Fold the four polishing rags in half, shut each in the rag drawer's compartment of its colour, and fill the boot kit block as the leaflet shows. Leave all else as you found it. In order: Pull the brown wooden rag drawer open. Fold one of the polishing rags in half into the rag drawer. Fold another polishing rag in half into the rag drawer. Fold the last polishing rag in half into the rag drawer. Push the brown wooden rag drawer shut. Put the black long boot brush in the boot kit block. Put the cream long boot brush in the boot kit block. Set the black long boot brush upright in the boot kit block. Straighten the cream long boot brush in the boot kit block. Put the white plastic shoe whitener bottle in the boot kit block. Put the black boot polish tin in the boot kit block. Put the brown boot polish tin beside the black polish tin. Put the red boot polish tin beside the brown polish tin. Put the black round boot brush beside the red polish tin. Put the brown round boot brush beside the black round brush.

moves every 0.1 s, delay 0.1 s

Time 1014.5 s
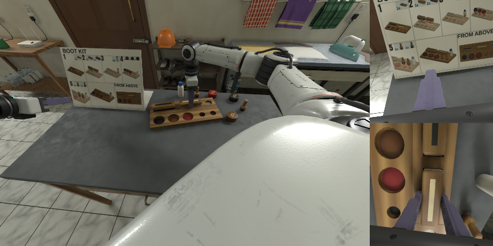C548 R511613385503600500495500600041e569544339 L378583360509554584599500489000e393555232 E460549

hold
R500500500500505500500
R500500500500505500500
R500500500500507500500
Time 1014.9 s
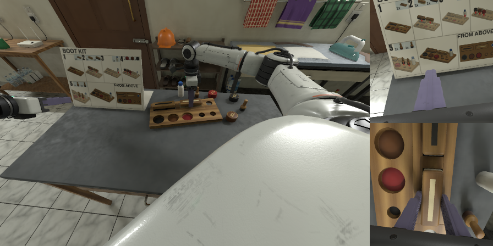C548 R511613385503600500499500600041e569544339 L378583360509554584599500489000e393555232 E460549

R500500501500508500500
R499500501500507500500
R499500500500505500500
R499501500500505500500
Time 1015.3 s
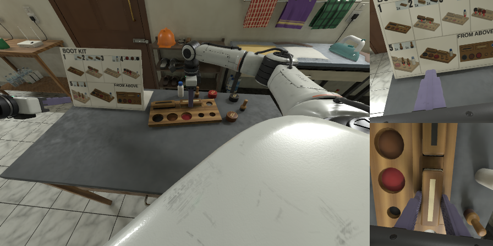C548 R511613385503600500504500600041e569544339 L378583360509554584599500489000e393555232 E460549

R499501500500506500500
hold
R500501500500506500500
R500501500500506501500
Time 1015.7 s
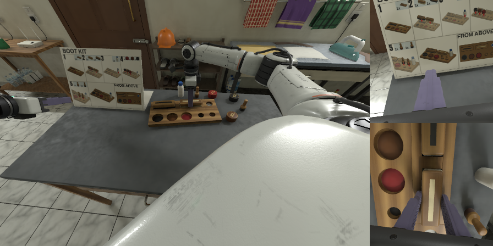C548 R511613385503600500506500600042e569544339 L378583360509554584599500489000e393555232 E460549

R500501500500506501500
R500500500499506500500
R500501500499506500500
R500501500500506500500
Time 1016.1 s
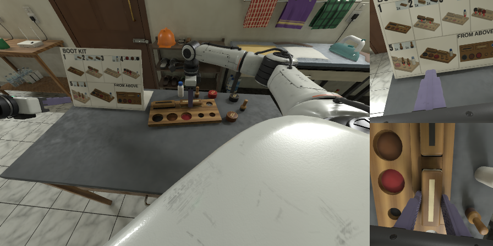C548 R511613385503600499508501600042e569544339 L378583360509554584599500489000e393555232 E460549

R500501501500506500500
R500501501500507500500
R500501501500507500500
R500500500500506500500
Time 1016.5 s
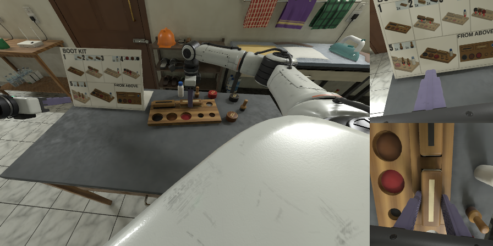C548 R511613385503600500513500599042e569544339 L378583360509554584599500489000e393555232 E460549

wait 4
R500500500500504500500
hold
hold
R500500500500505500500
R500500500500507500500
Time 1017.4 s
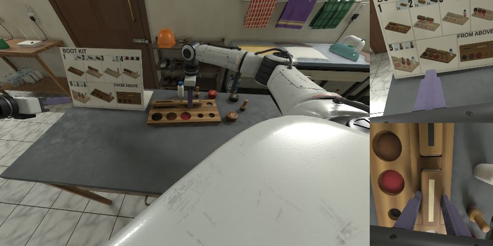C548 R511613385503600500514500599042e569544339 L378583360509554584599500489000e393555232 E460549

R500500501500508500500
R500500501500508500500
R500500500500508500500
R500500500500509501500
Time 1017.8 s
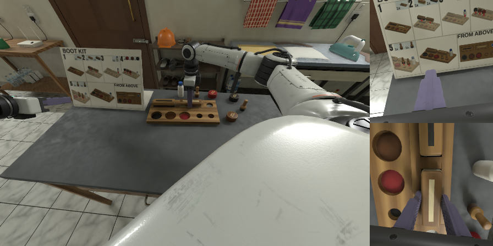C548 R511613385503600499521500598042e569544339 L378583360509554584599500489000e393555232 E460549

R500500500500508500500
R500500500500506500500
hold
hold
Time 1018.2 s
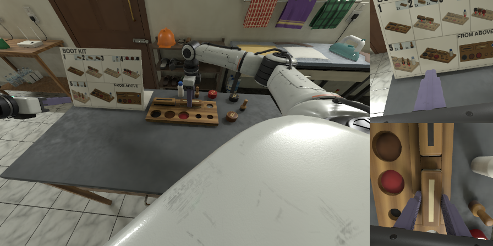C548 R511613385503600499526500596042e569544339 L378583360509554584599500489000e393555232 E460549

R500501500500501500516
hold
hold
hold
